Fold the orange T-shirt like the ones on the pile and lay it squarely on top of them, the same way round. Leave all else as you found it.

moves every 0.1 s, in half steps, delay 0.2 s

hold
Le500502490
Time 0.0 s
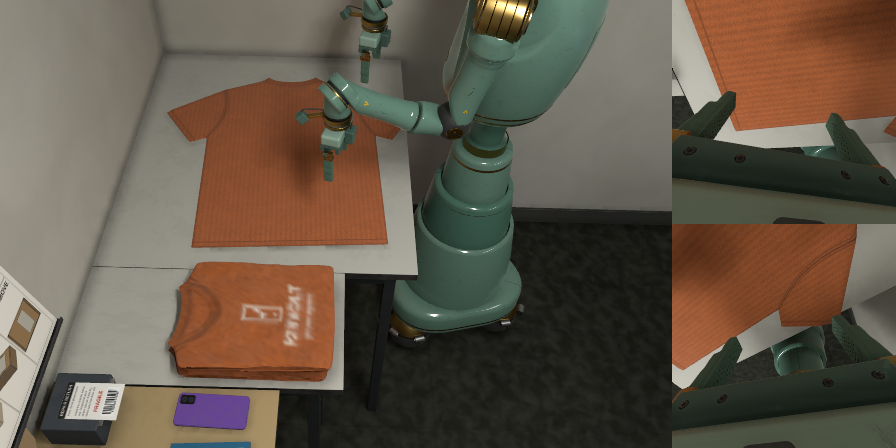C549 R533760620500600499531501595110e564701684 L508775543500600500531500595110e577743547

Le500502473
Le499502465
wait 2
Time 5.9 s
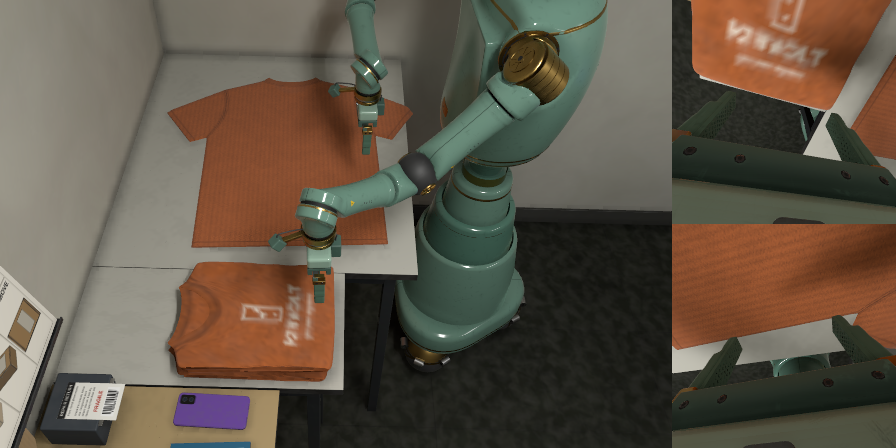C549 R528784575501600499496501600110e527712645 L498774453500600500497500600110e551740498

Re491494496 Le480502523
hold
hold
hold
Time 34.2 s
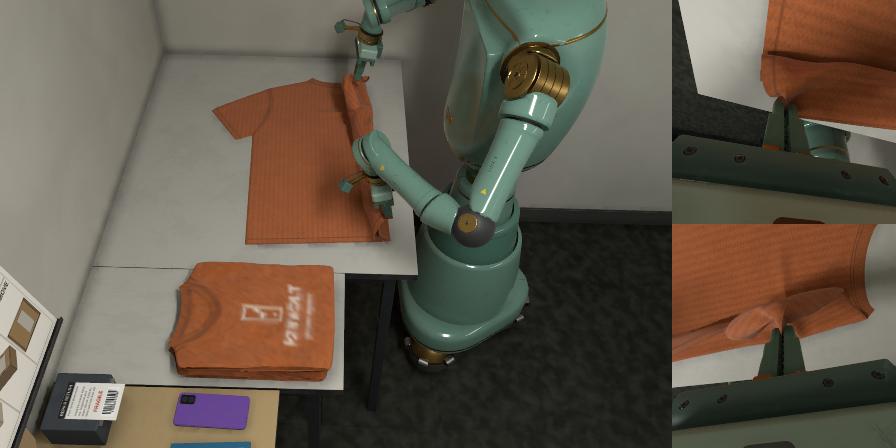C549 R524778635481598499495500600003e574741693 L540795520524597501496500600003e578746467

B493500500
B492500500
B492500500
B492500500
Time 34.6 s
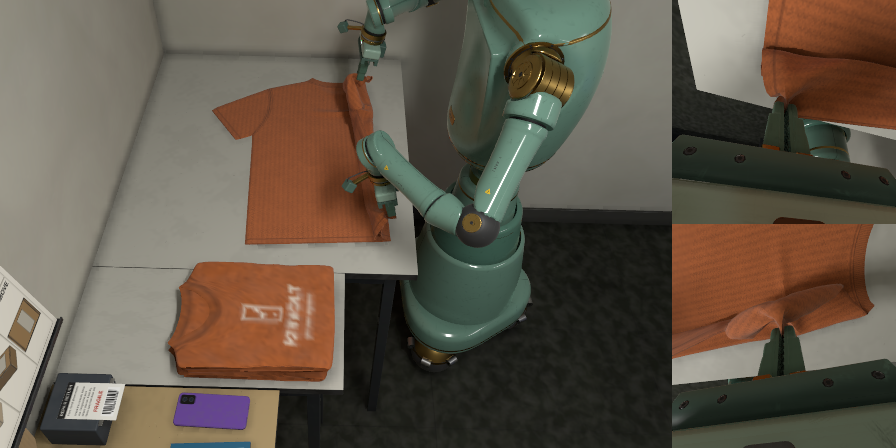C549 R526778635481598499495500600003e577741693 L542795520524597501496500600003e580746467

B491500500
B490500500
B489500500
B489500500
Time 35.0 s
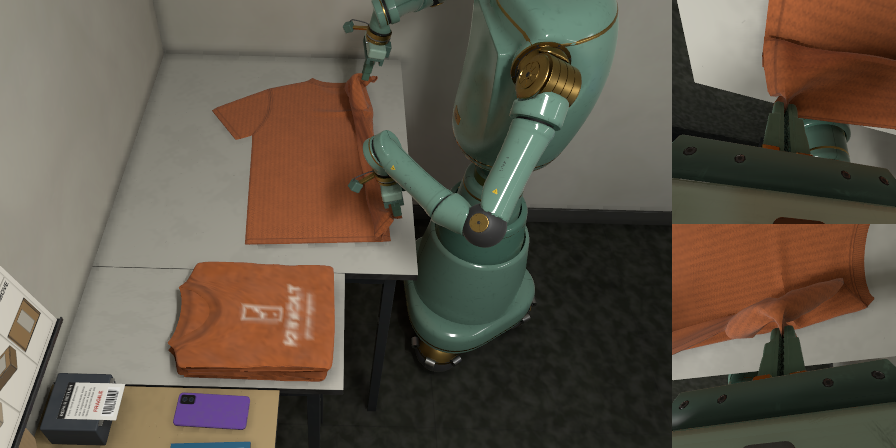C549 R530778635481598499495500600003e580741693 L547795520524597501496500600003e584747467

B490500500
B490500500
B489500500
B490500500
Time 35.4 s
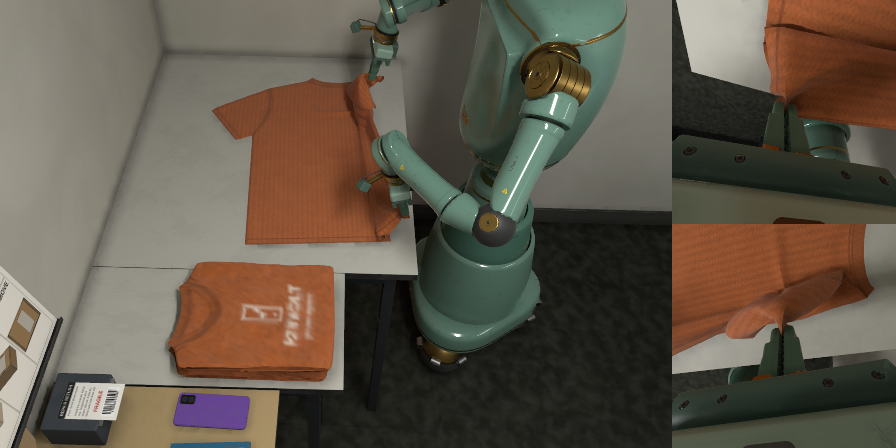C549 R535778635480598499495500600003e585741693 L551795520524597501496500600003e589747467

B491500500
B491500500
B491500499
B493500499
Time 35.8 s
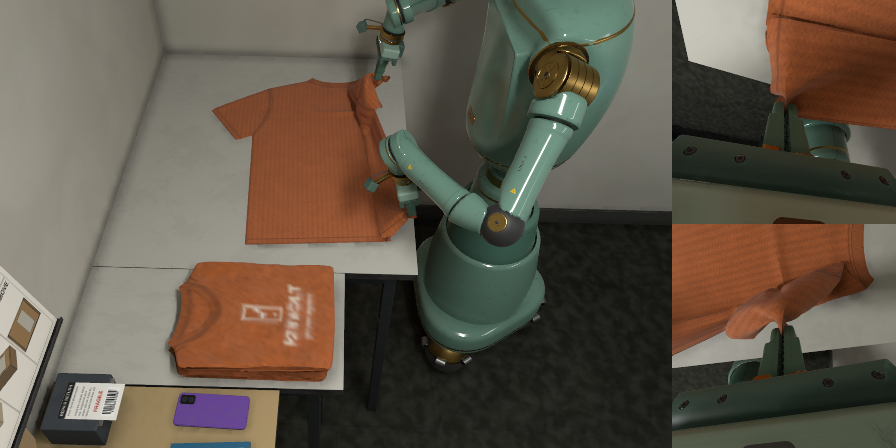C549 R539778636480598499495500600003e589741693 L555795520524597501496500600003e593746467

B494500500
B494500500
B495500500
hold
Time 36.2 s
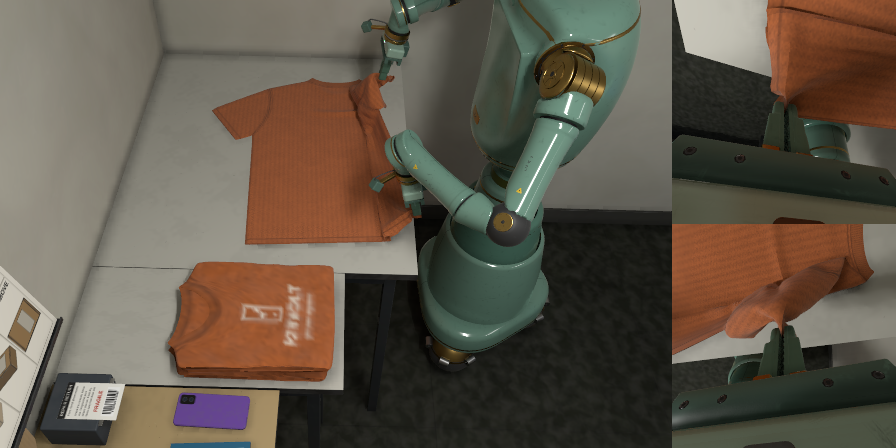C549 R542778636480598499495500600003e593741694 L558795521524597501496500600003e596746467

B499500500
hold
hold
hold
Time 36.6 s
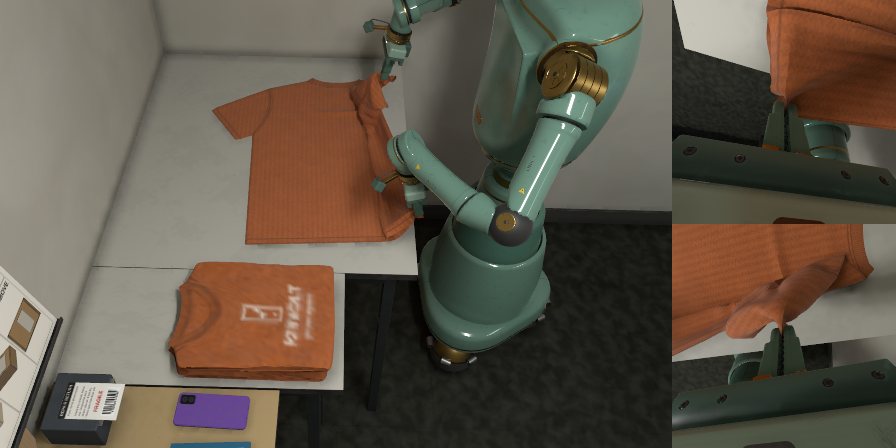C549 R543778636481598499495500600003e594741694 L560795521524597501496500600003e597747467

hold
hold
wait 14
Re511524485
Re520544469
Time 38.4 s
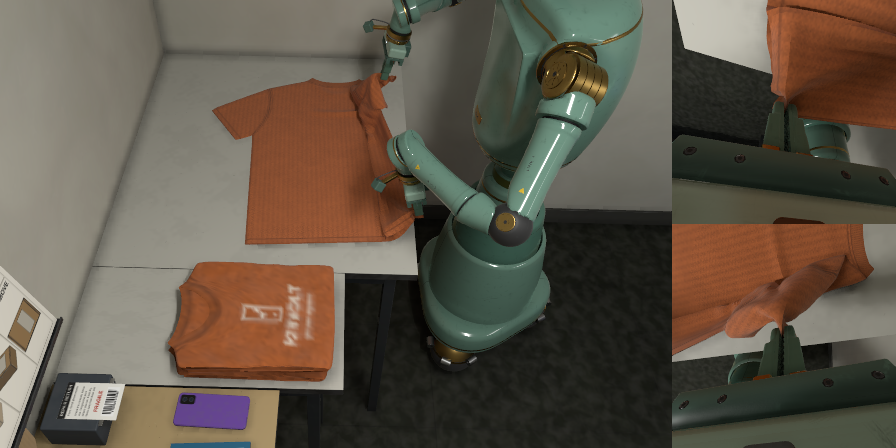C549 R544778636481598499495500600003e594741694 L560795521524597501496500600003e597747467

Re522552461
Re521550457
Re515536466
hold
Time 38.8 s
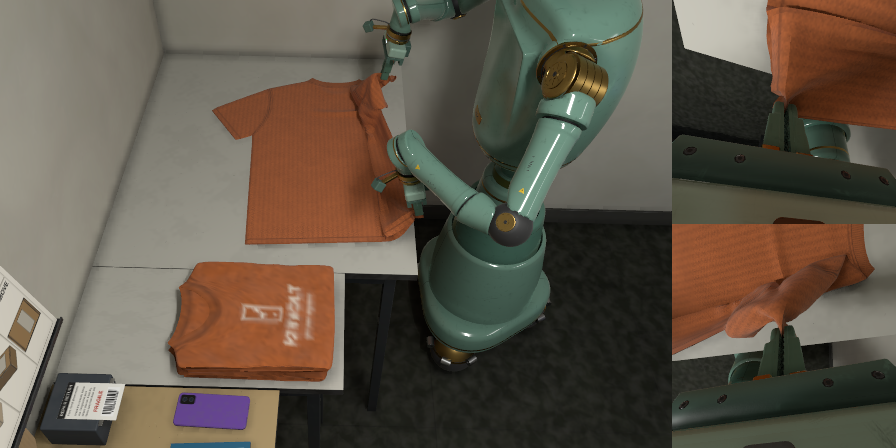C549 R544778636481598498495501600003e598748689 L560795521524597501496500600003e597747467

hold
hold
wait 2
R498498502 L498500502 B500501500
R497500507 L497500507 B499503500
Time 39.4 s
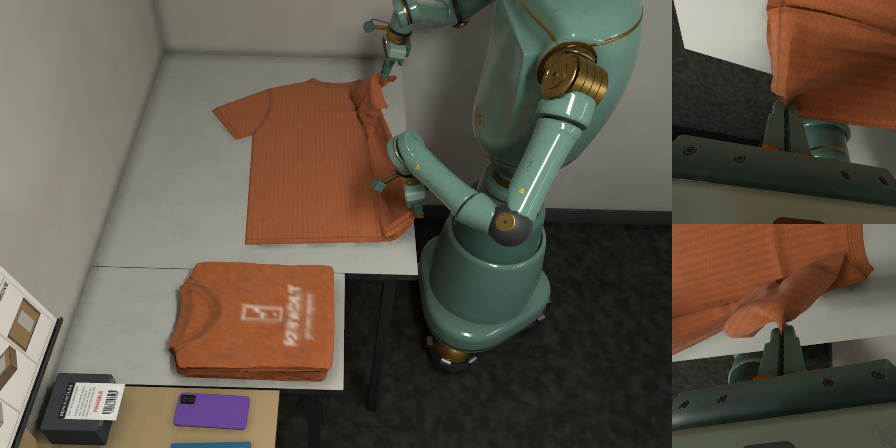C549 R544778636481598499495500600003e600753684 L560795521524597501496500600003e597747467

R494500511 L494498511 B497506500
R493498516 L493498516 B496508500
R492498520 L492500520 B495510500
R489500525 L489500525 B495512500
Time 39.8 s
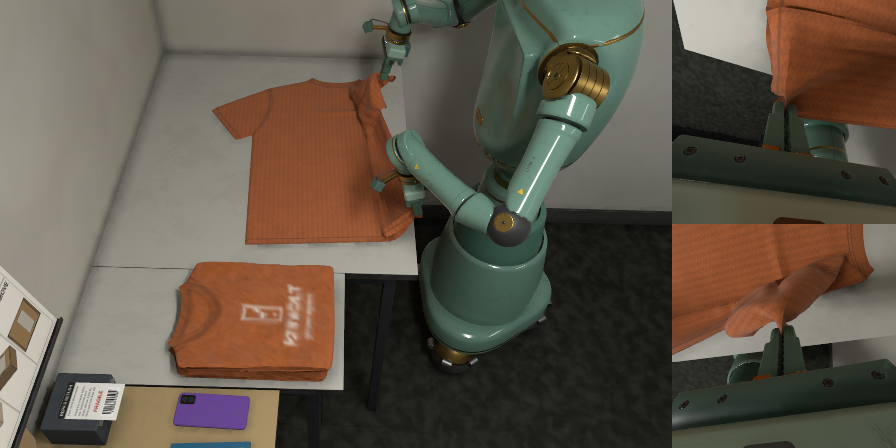C549 R543778636481598498495501600003e600753683 L559795521524597501496500600003e597747467

R489500525 L489498525 B494513500
R489498527e509500502 L489500525 B494513500
R489498527 L489500525 B494513500
R488500523 L489498525 B494512500
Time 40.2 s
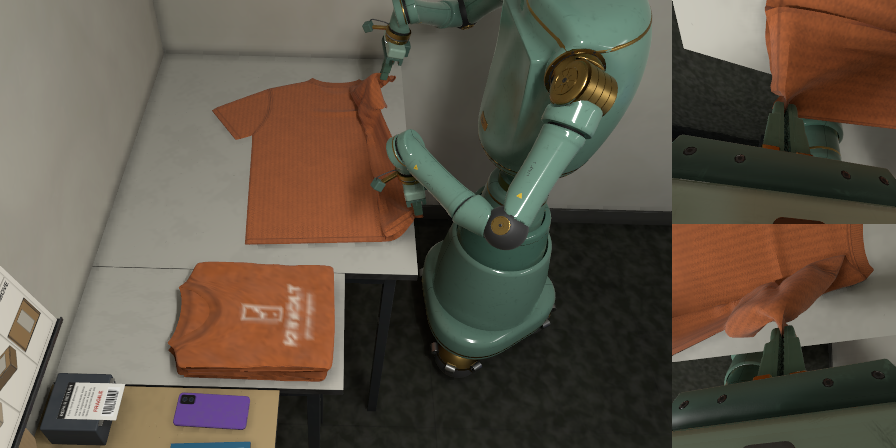C549 R543778636481598499495500600003e604752680 L560795521524597501496500600003e595748466

R490500521 L490500521 B495511500
R492498518 L492500518 B496510500
R493500514 L493498514 B497507500
R498500509 L496498509 B498504500
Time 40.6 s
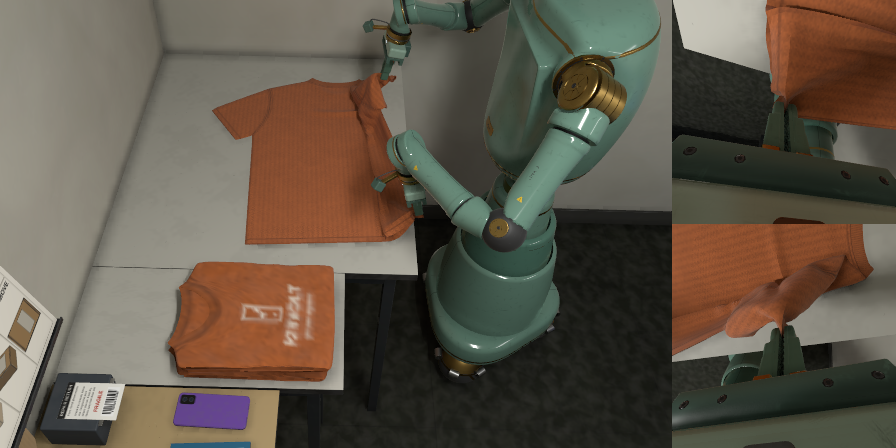C549 R543778636481598499495500600003e608752676 L560795521524597501496500600003e594748465

hold
hold
hold
hold
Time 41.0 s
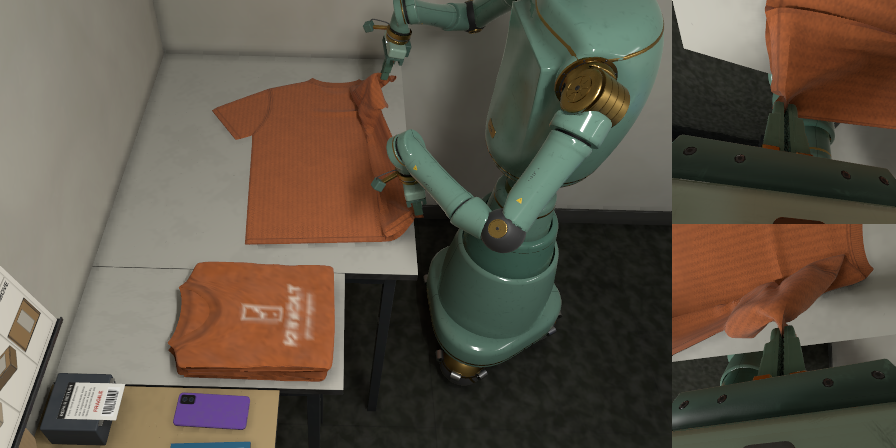C549 R544778636480598499495500600003e609751674 L559795521524597501496500600003e594748465

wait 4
R515504501500500498500 L504500501
R531510502499502496500 L506502501500500502500
R542514503499502496500 L510502500499500504500
R546516505501500494500 L510502500
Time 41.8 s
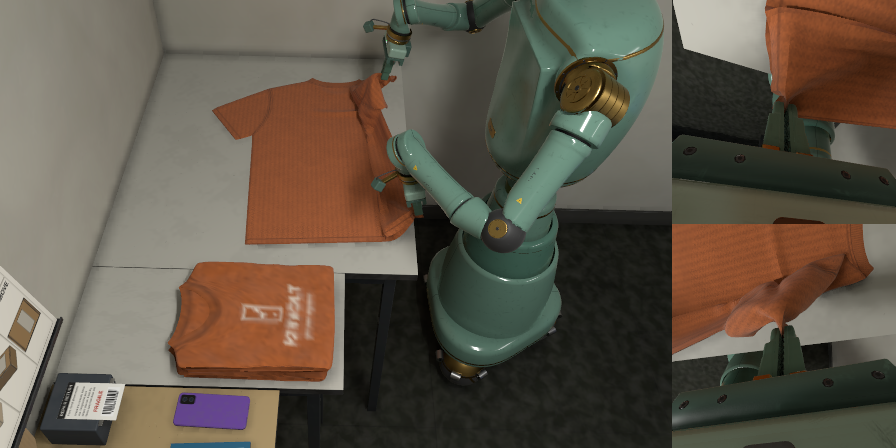C549 R544778636481598499495500600003e610751675 L560795521524597501496500600003e594748465

R549520502500500492500e539502508 L510504500501500504500
R553522501500500492500 L510504500501500504500
R557524500500500492500 L512504499499500504500
R560526502500500492500 L514504499499500504500
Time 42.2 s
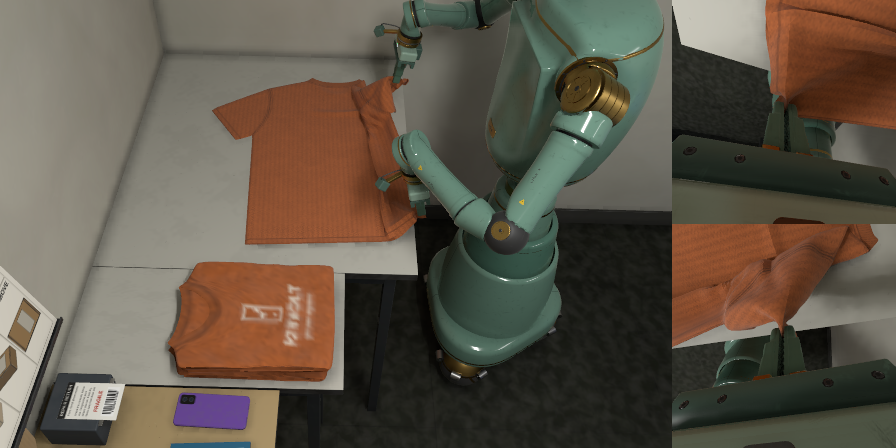C549 R554782637485599499496501600003e617751678 L562796521521598501496500600003e596749464

R561528499500500492500e552502503 L512506499499500504500
R561528499500500492500e553504499 L512506499499500506500
R560530502500500492500e553500499 L512506499
R556530504501500494500e553498497 L512506499501500504500
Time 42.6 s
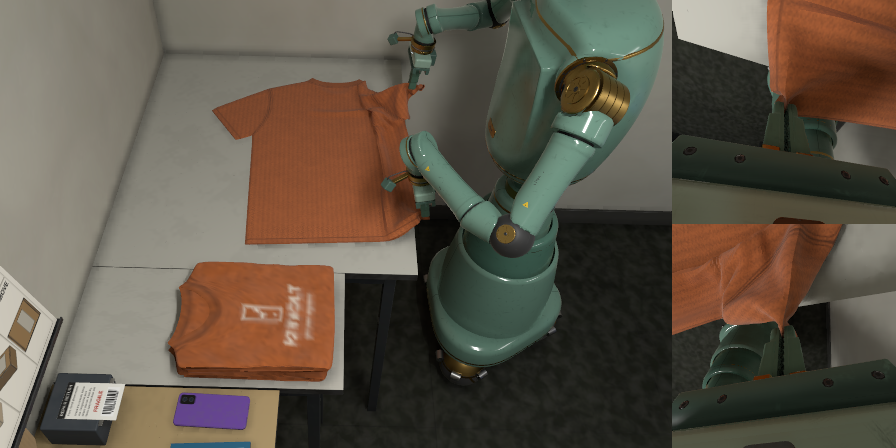C549 R565787637490599499496501600003e628750679 L564797521518598500496500600003e599750463

R554530503501500494500e550496496 L512508499499500506500
R551530501501500494500e548496494 L512506499499500506500
R547528500501500494500e543496491 L510506498
R543526499501500494500e539496492 L508506498501500504500
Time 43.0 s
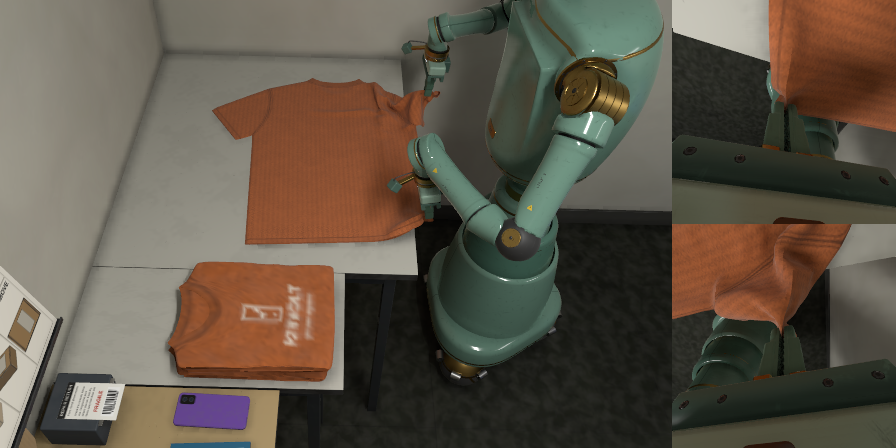C549 R579794638496600499496501600003e640750679 L567799521514599500496500600003e602752462

R537524500e533496493 L506506501
R531518500499500496500e527496494 L506506501499500504500
R516510501
L500500500
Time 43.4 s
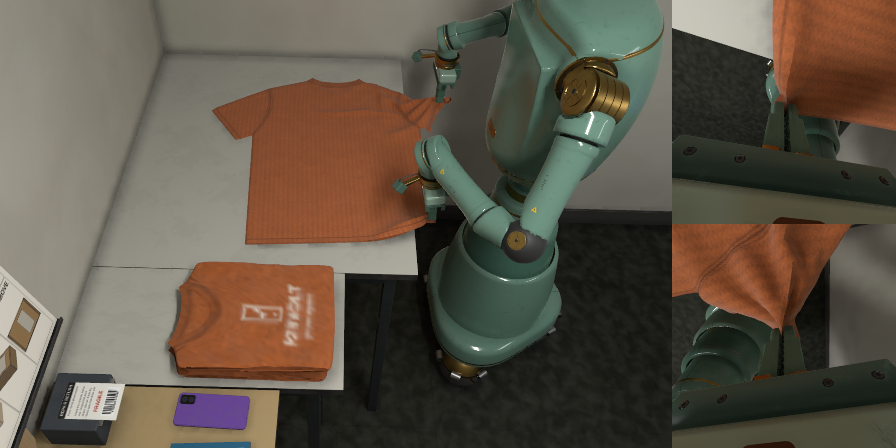C549 R588800638500600499496500600003e648749677 L569800521511599501497500600003e605753461

R502500500
hold
hold
hold
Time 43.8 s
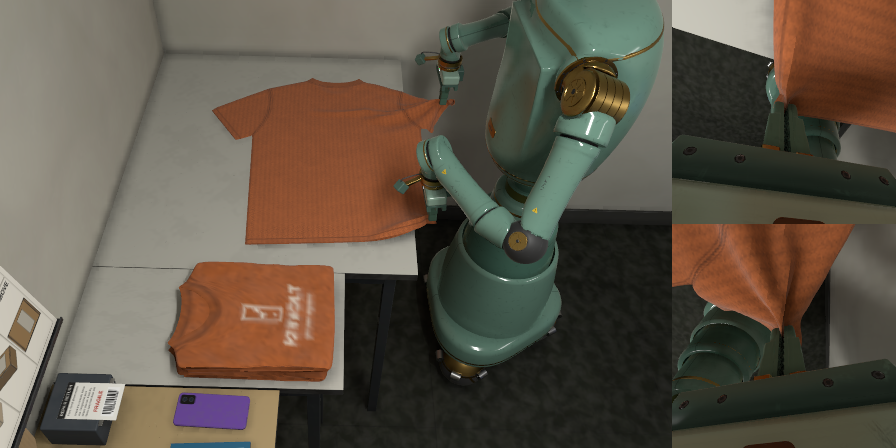C549 R590802638501600499496501600003e651749677 L569801521510600500497500600003e606753462

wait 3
R490488500500500502500 L496496501500498498500
R480478500501498504500 L492494500501498494500
R471474500501498506500 L490492500501500494500
R467474499501500506500 L488490501501500494500
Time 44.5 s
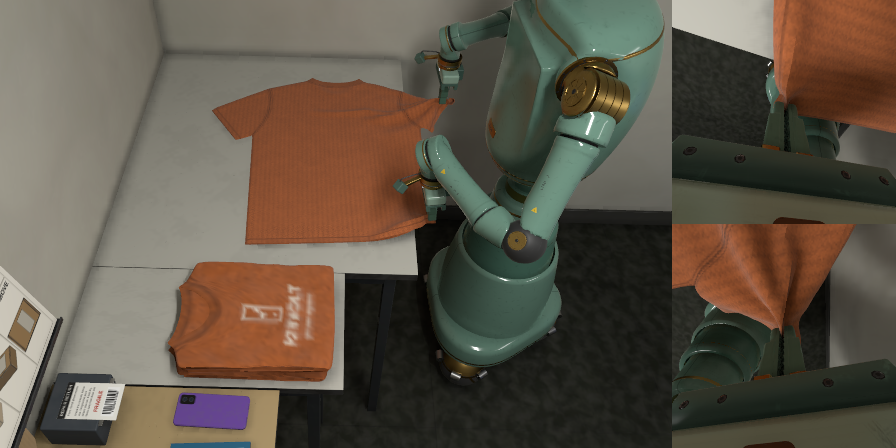C549 R589800638500600499496501600003e650749677 L568800521511599500496500600003e605753462

R463470500 L485490499501500494500
R459468500499500504500 L484490499500500492500
R453468502499500504500 L483492497500500492500
R451470500499500504500e448502505 L483494497500500492500
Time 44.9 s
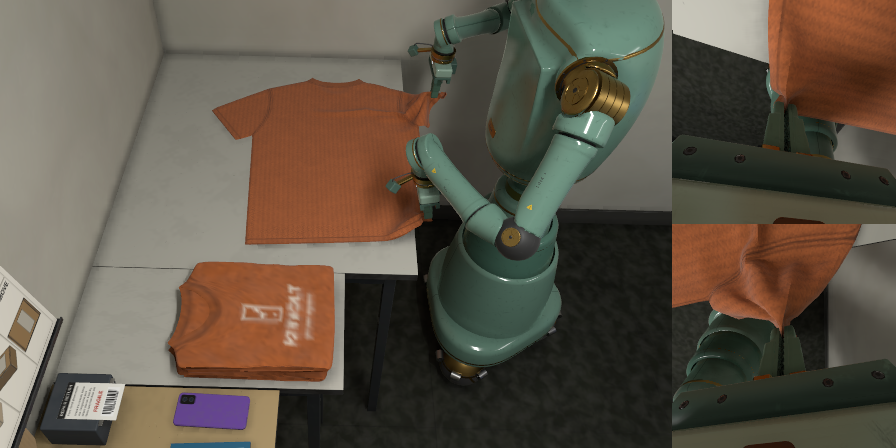C549 R582794638496600500495500600003e642749679 L565798521516599501496500600003e601752462

R449470499e444502504 L479494498500500490500
R447472499e439498503 L477496499500500490500
R441474500e433494502 L477496499500500490500
R438474499500500498500e431492500 L477496499500500490500
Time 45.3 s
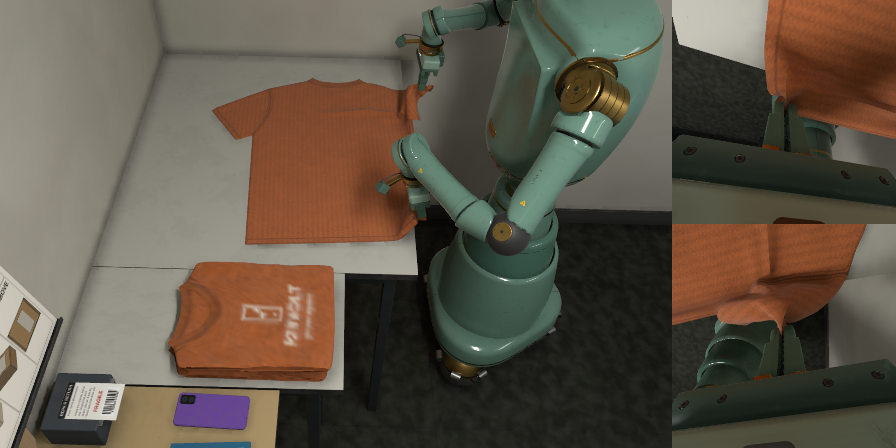C549 R571788638494600499495500600003e631749681 L561797521523597501496500600003e596750464

R437474501499500496500e428488497 L475496499500500490500
R435474503499500496500e427486495 L473498500500500490500
R435480502501500494500e429488491 L473500500499500488500
R435488502500500492500 L473500500499500488500
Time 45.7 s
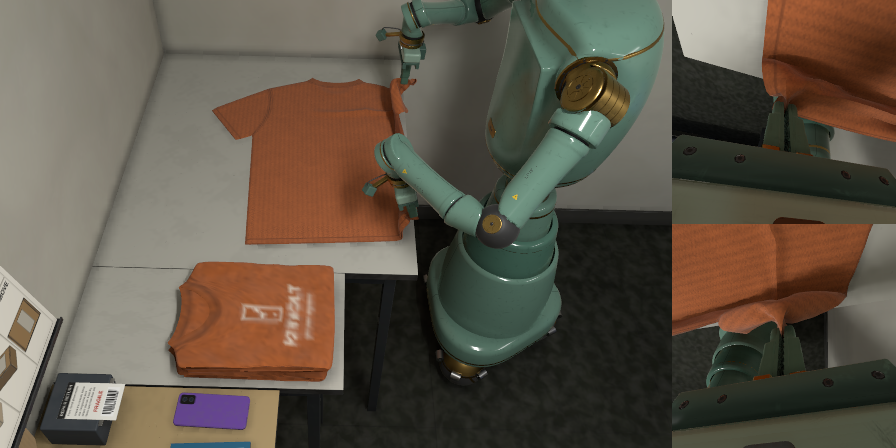C549 R557782638497600499495500600003e616747681 L556797520531595501496500600003e591747467

R433500500500500490500e431484482 L475502499499500488500
R434510500499500488500e433486475 L478504501501500487500
R438518499501500484500e434490467 L477506499500500490500
R442526496500500482500e435488463 L479508498500498490500
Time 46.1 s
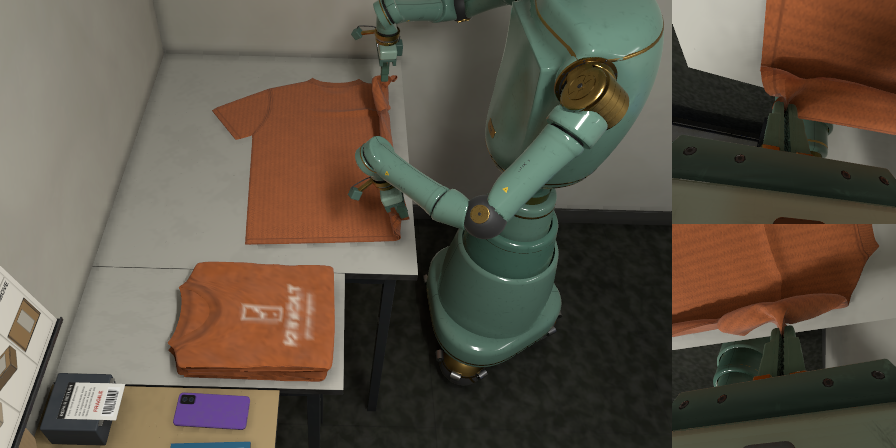C549 R543781638504600500495500600003e600744677 L550797520540591501496500600003e585745472

R446530497500500482500 L481508498499500488500
R451530500501500484500 L481508498499500488500
R459534500501500484500 L484508499500500490500
R465538499501500485500 L485508499500500492500
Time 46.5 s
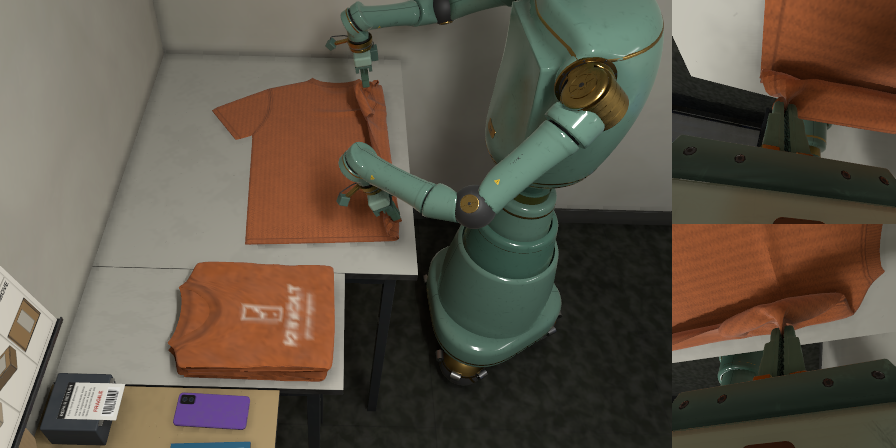C549 R530786637519598500496501600003e586741669 L545799520549587502496500600003e580744477

R471540498501500485500 L485510497500500492500
R475538499501500485500 L487510499500500492500
R479536498501498487500 L490508500500500492500
R483532497502498489500 L492506500499500494500
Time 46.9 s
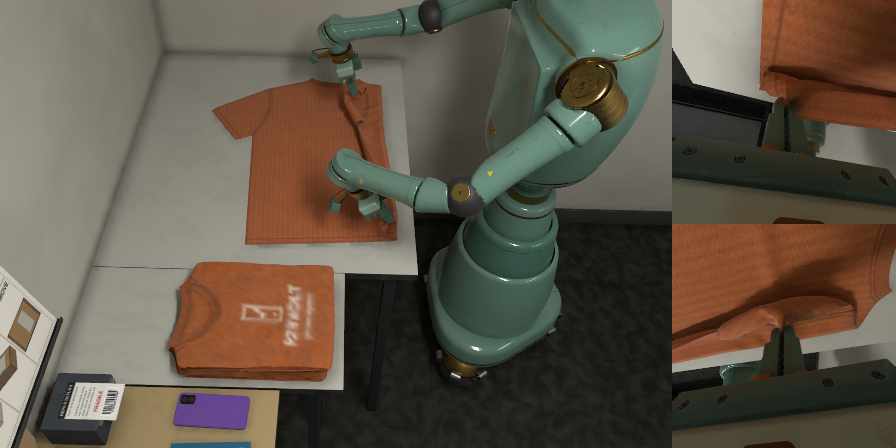C549 R523793637530595500496501600003e576741657 L542801519555584502496500600003e576742484

R491520498 L496504499
hold
R502502500500500500500 L502500500500500500500
hold
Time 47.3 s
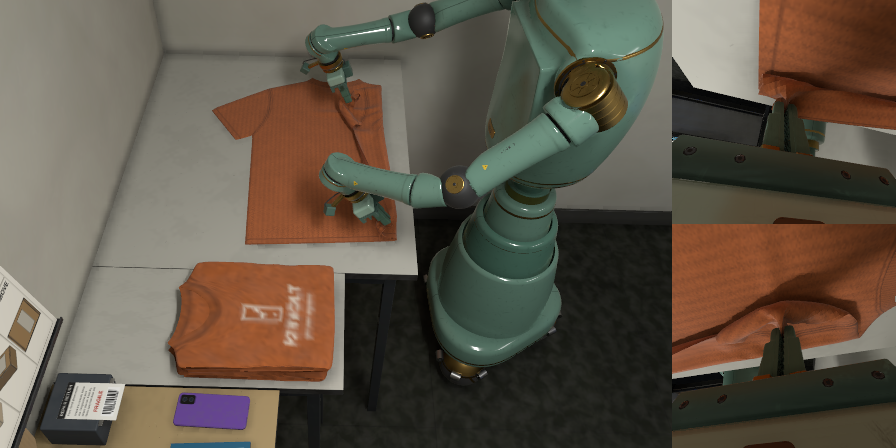C549 R519799637538593501496501600003e569738647 L540803519558581502496500600003e573741489

hold
hold
L502498500
hold
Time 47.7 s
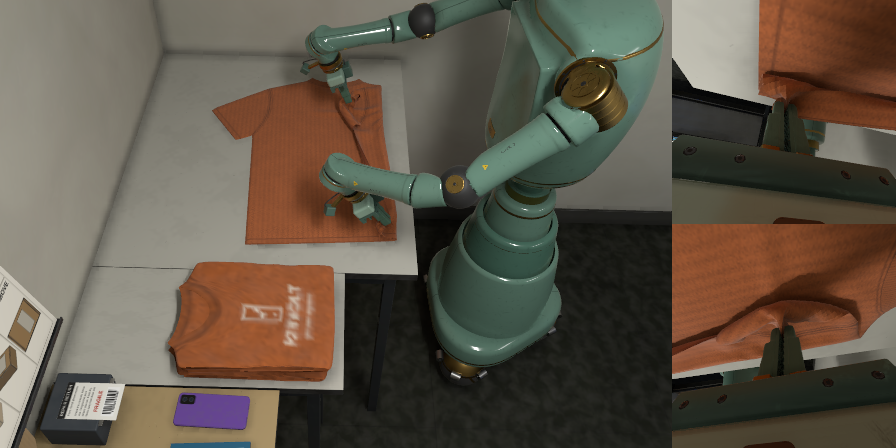C549 R519800637538592501496501600003e569738647 L540803519559581503496500600003e573741489

R502500500500500500517 L502500500500500500517
L502500498
R500498502500500500529 L501498496500500500529
R498496500 L497496495
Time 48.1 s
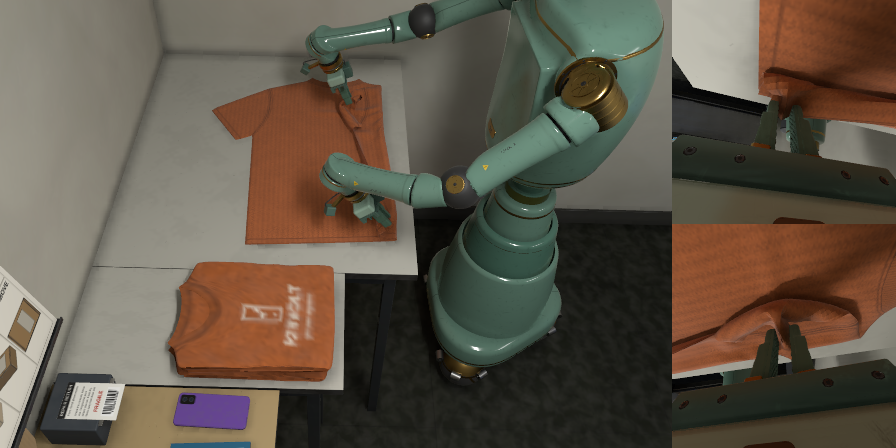C549 R519800637538592501496501600015e569739647 L540803519558581503496500600015e573741489

R494496499500500500506 L495496495500500500506
R488492501501500504500 L489492494499500504500
R482484502500500508500 L485484495499500513500
R476474501499500516500 L479474496500500520500
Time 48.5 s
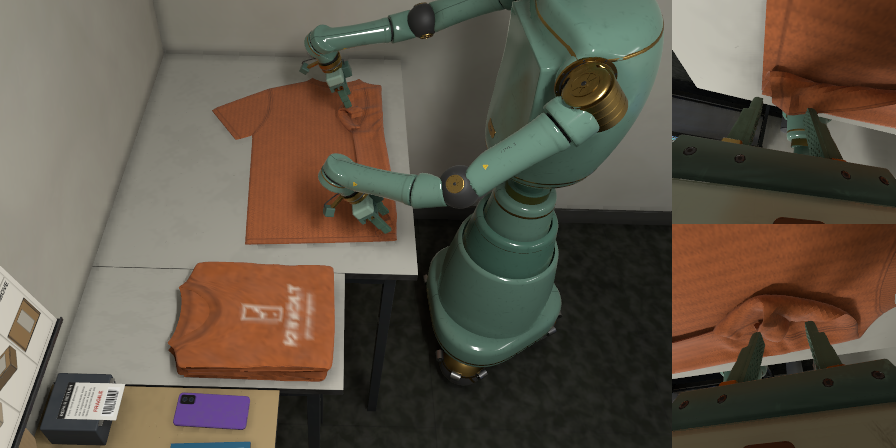C549 R518799637538592501496501600050e568738646 L539802518558581503496500600050e573741489

R471468498499500525500 L477468497499500525500e513502467
R471466498500500529500 L475464497500500529500
R471468500500500527500 L473464500500500531500
R475474499497500525500 L478468501498500531500
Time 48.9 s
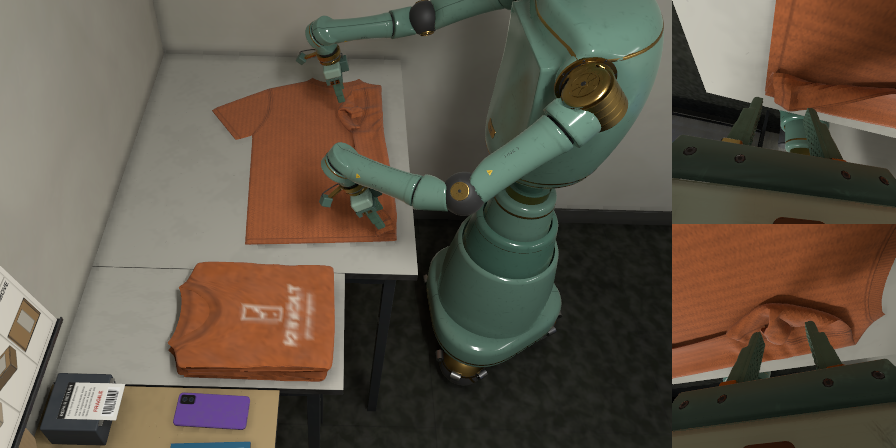C549 R513795637527596501496501600050e569738649 L535798517547588502496500600050e574740483

R484482499499500523500 L484476501500500527500
R492488502499500515500 L492486502499500516500
hold
hold
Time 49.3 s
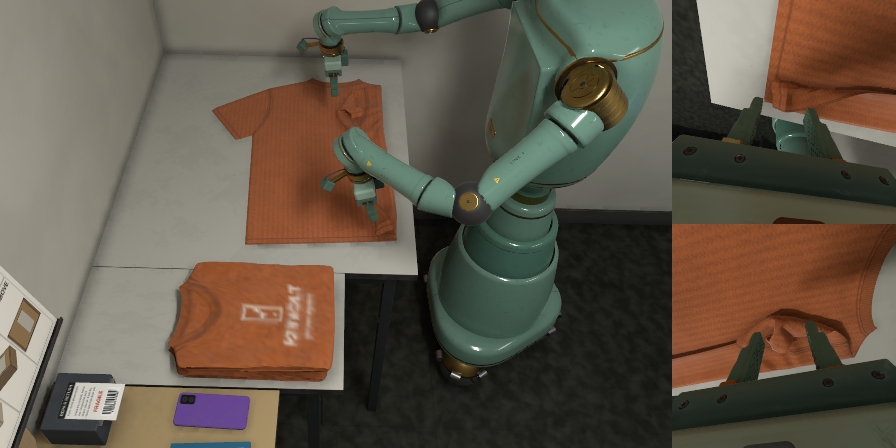C549 R508789637509600500495500600050e573739655 L530791517526596501496500600050e578741477

hold
R504500499500500502510 L519500504501500504484
R508500498501502506500 L538502506502500510500
R512500498502502508500 L546508507501500512500e539524473
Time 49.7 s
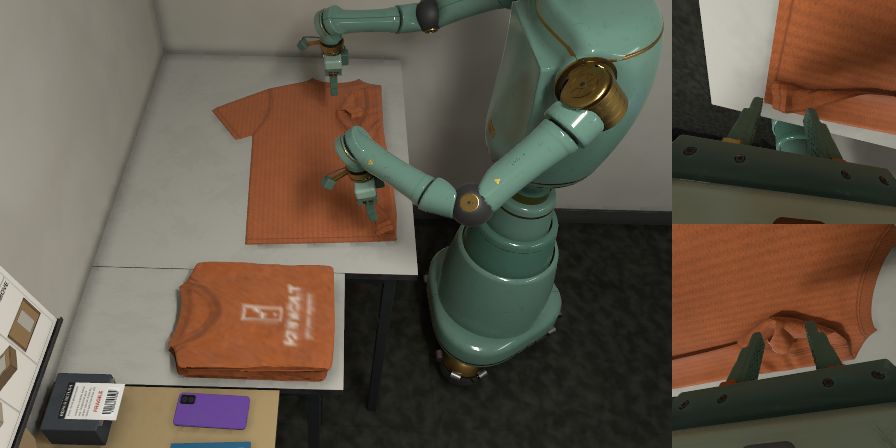C549 R508789637506600499495501600050e574739656 L530790517524597501496500600049e578741476

R512500498500500508500 L544510507501500512500e537524480
R510500498500498508500 L540512508500500510500e535522482
R510500500500500508500 L539516508500500508500
R512500498500500508500 L540520508500500508500
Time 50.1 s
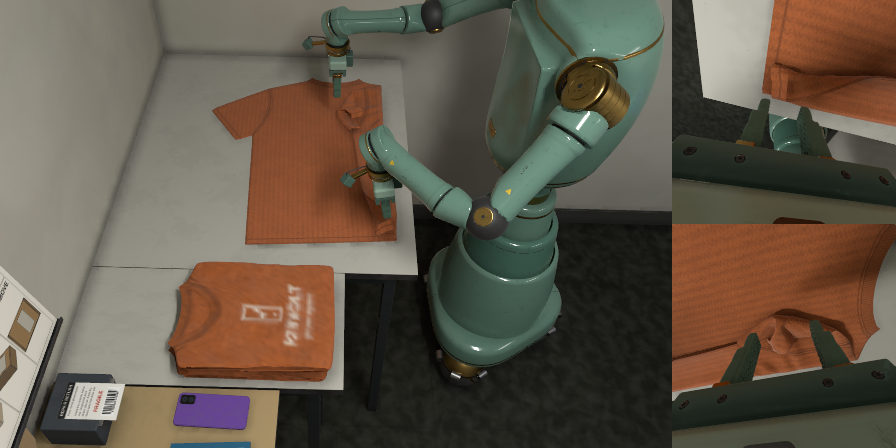C549 R510789636501600500496500600060e577741658 L540792519515599501496499600034e585745471

R514502497500500508500 L539522508500500508500
R514502497498500511500 L532526506499500506500
R516502497498500511500 L524530505499500506500
R516502499500500510500 L515536503
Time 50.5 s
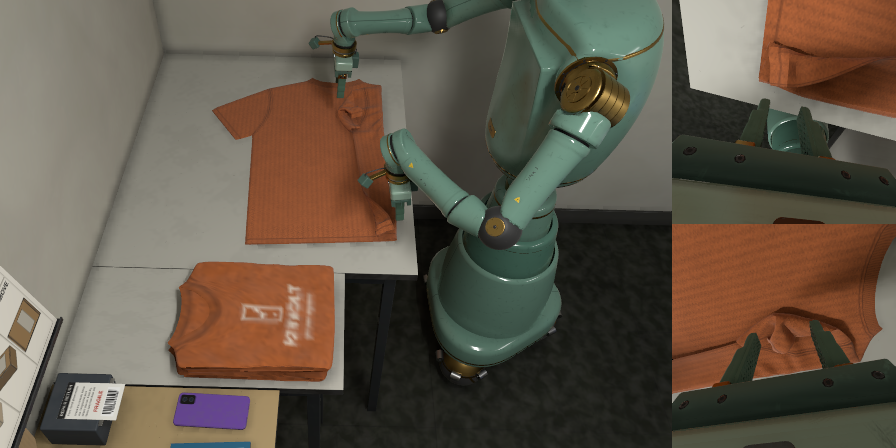C549 R512789636494600500496500600060e581744661 L548796521508600501496500600034e593750468

R514502499500500510500e527516511 L509540502501500504500
R514504497500500510500 L500534500
R516504497500500510500 L492522500
R516504499498500511500 L482510500
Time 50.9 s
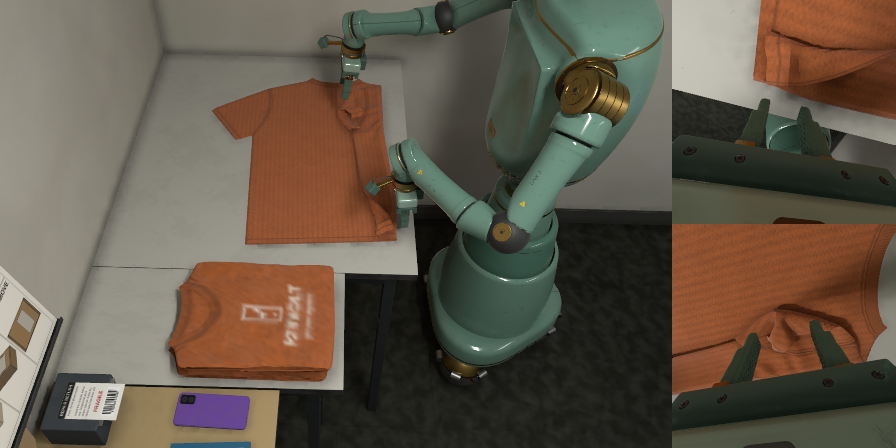C549 R515790636486599499496500600060e587746665 L551804522505600501496500600034e598754468

R514504497499500513500 L473504500
R514504497501500512500 L467502501500500502500
R514504497500500510500 L465502499499500504500
R516506497498500511500 L463502498500500508500e491502516
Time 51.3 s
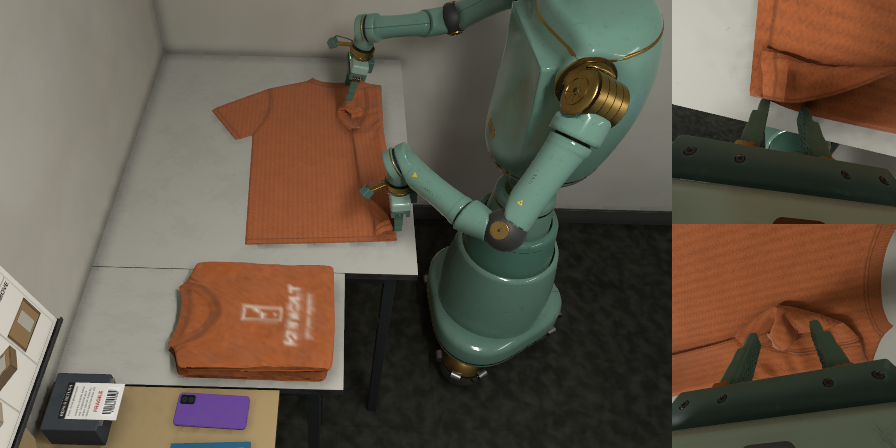C549 R519791635477597499496500600060e593749668 L546807522505600501496500600034e597755471

R516506497499500513500 L461502498500500508500e493502516
R514504497501500512500 L463502500
R512504498500500510500 L461502500
R512506498500500510500 L461504498500500502500
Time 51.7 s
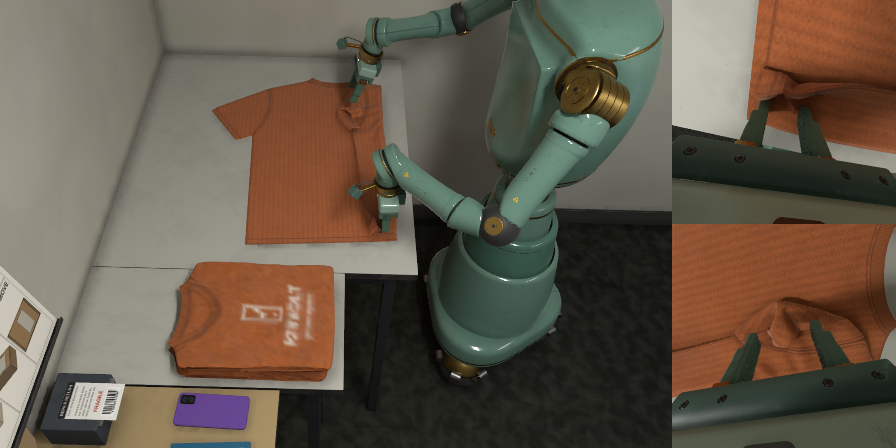C549 R521792634470595498496500600060e600750670 L539808521501600500496500600034e595755474

R514508497500500510500 L461506498
R514508499500500510500 L461504498
R512508499500500510500 L463504498
R510508500498500511500 L461502498
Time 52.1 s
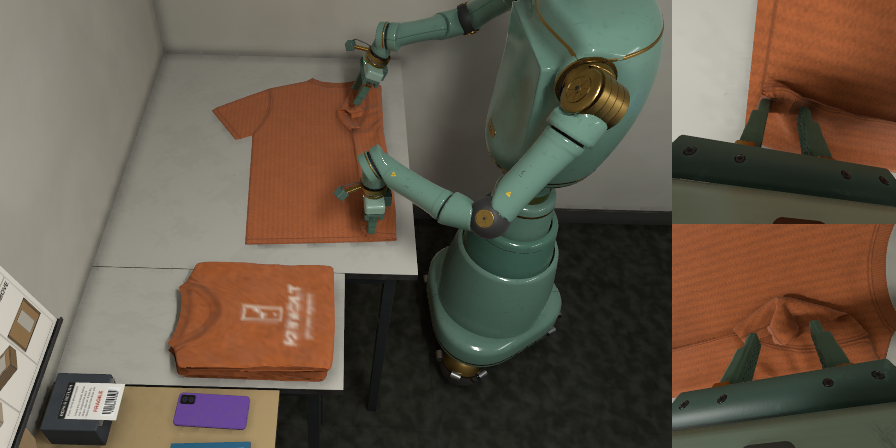C549 R524794634462592499496500600060e605752672 L529809521500600500496500600034e590753478

R510508498498498511500 L461500498
R510508498500498510500 L461494498
R510508498500500508500 L461490498
R510508498500500508500 L463476500
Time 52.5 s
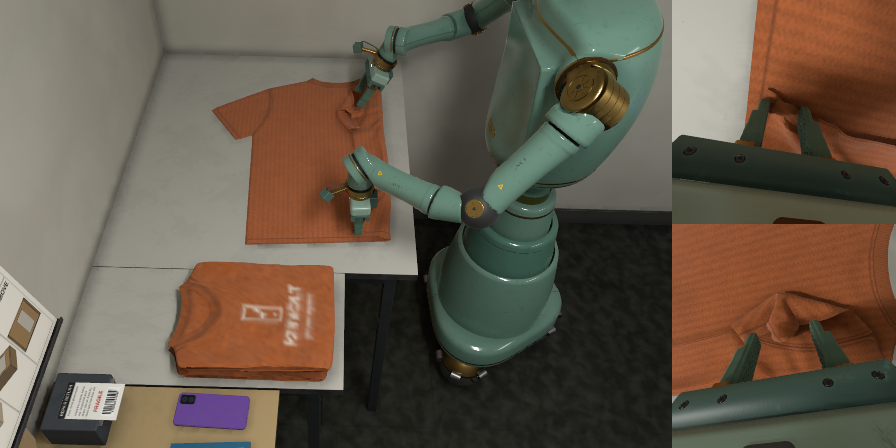C549 R526796634455589497495500600060e611752674 L521809520501600500496500600034e584751483

R510508498500500508500 L467460501
R509508496499500506500 L473450500
R507506496501500506500 L480448500
R505506497501500506500 L486456501
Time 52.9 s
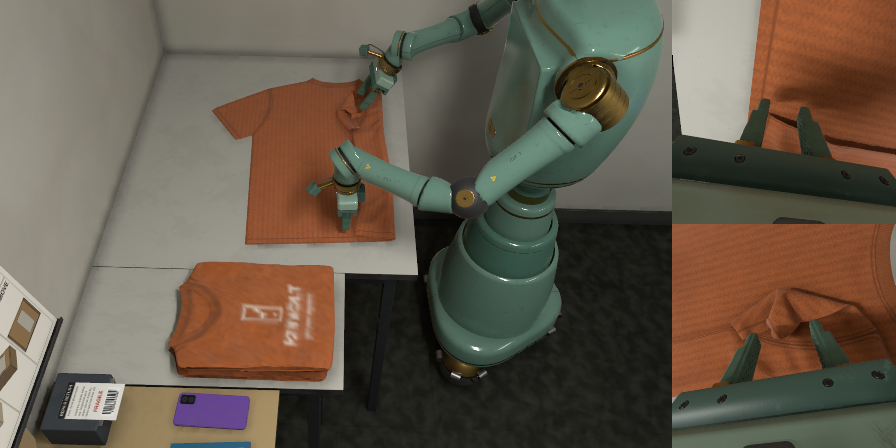C549 R528798633450586497495500600060e615753675 L513803520500600500496500600034e579746486

R506506499499500504500 L490470500
L496484499
hold
hold
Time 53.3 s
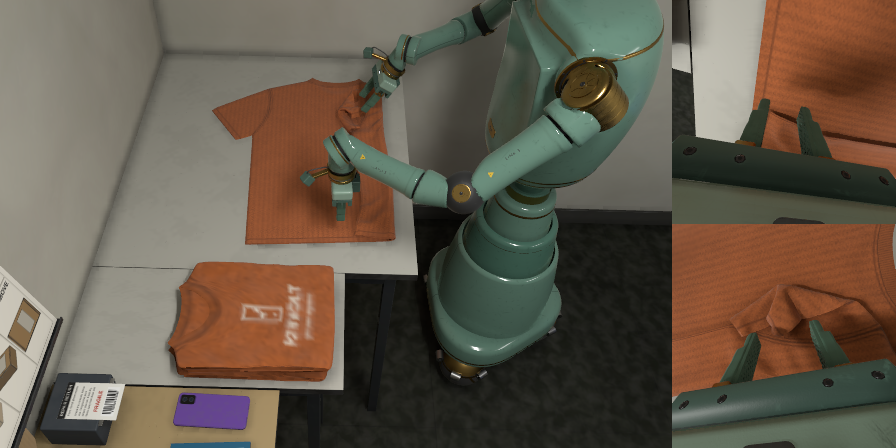C549 R530799633447585497495500600060e618753675 L510795520500600500496500600034e575743487

hold
R502500500
R504500499 B501500500
R506500499 B502500500
R506500501 B503500500
R510498500 B505500500
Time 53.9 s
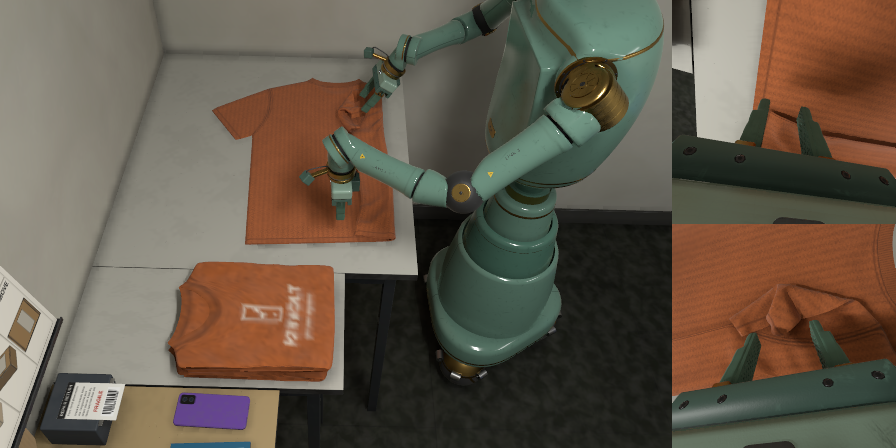C549 R530799633447584497495500600060e618753675 L510795520500600500496500600034e575742487

R512498499 B506500500
R512500499 B507500500
R516500501 B508499500
R520500500 B509499500
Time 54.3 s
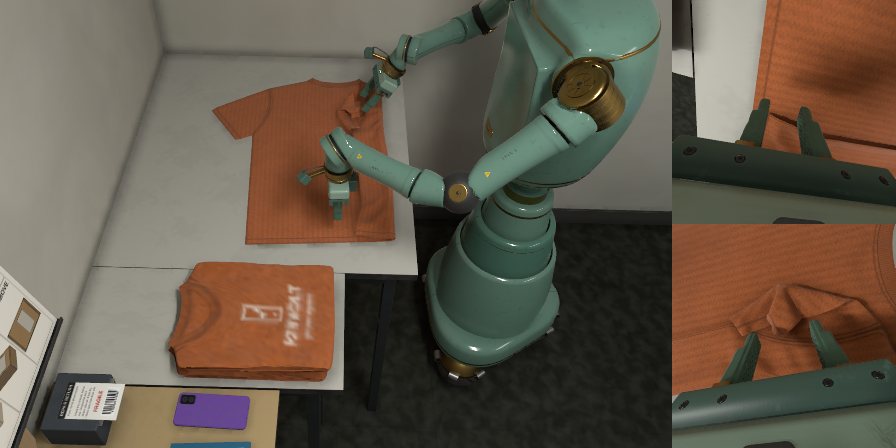C549 R530799633447585497495500600060e618753675 L508795520500600500496500600034e573742487

R520500500 B510500500
R522498499 B511500500
R524500499 B512499500
R524500499 B513499500
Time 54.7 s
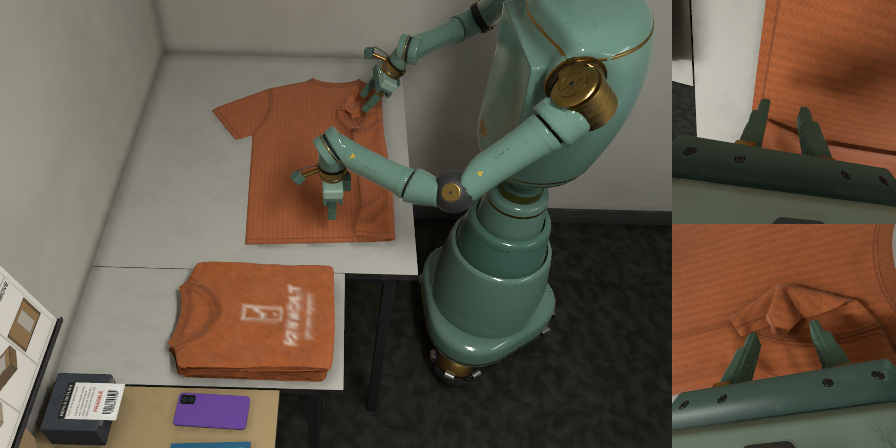C549 R530799633447584497495500600060e617752677 L505795520500600500496500600034e569742487

R527500500 B513499500
R529500500 B514499500
R530500498 B515500500
R531500500 B516500500
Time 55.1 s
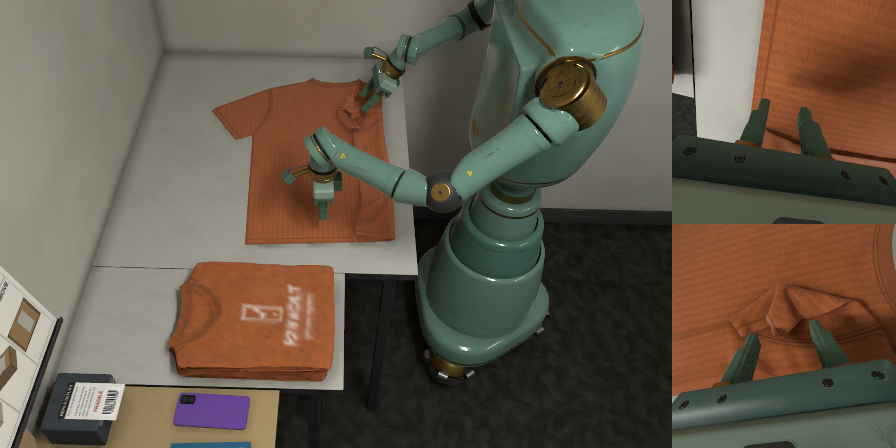C549 R530799633447585497495500600060e615751679 L499795520500600500496500600034e564742487

R533500499 B516499500
R533500499 B516499500
R535500499 B517499500
R535498499 B517499500
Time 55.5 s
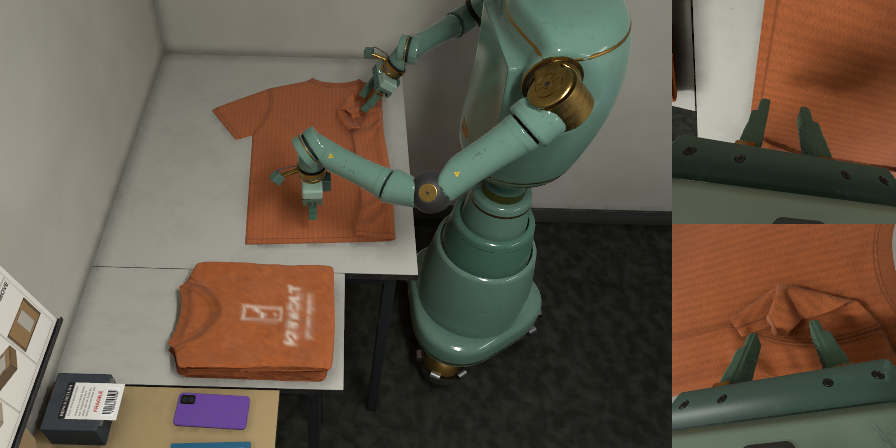C549 R530799633447584497495500600060e614749681 L492795520500600500496500600034e557742487

R533500499 L500500500 B517499500
R535500499 B517499500
R535500499 B517500500
R535500499 B517500500
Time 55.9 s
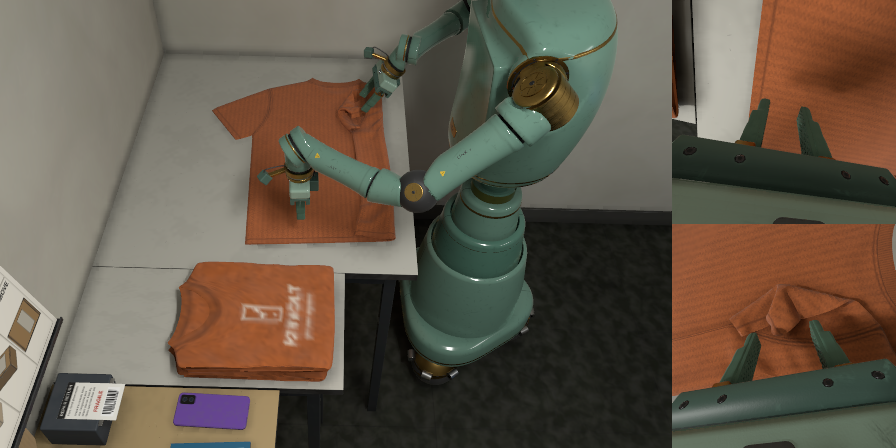C549 R530799633447585497495500600060e612747683 L485795520500600500496500600034e550742487

R533500499 B517499500
R533500499 B517499500
R533500499 B516499500
R533498499 B516499500
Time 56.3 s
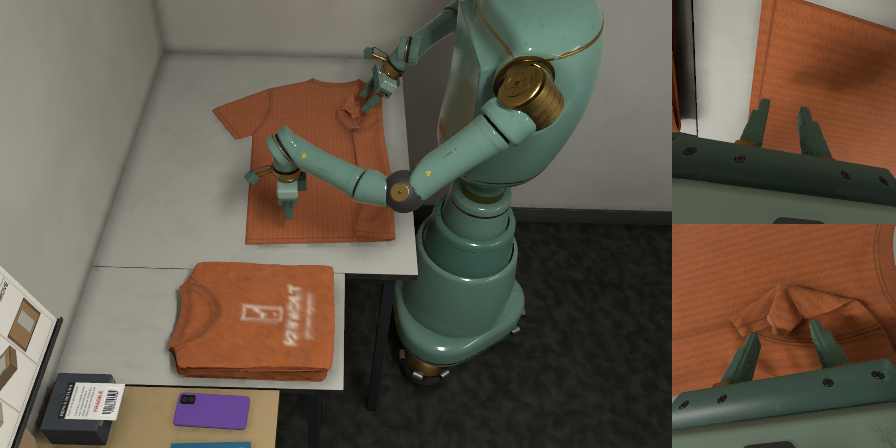C549 R529799633447585497495500600060e610744684 L477795520500600500496500600034e542743487

R531498500 B515499500
R529500500 B515500500
R529500500e515486505 B514500500
R528500498e515486505 B513499500
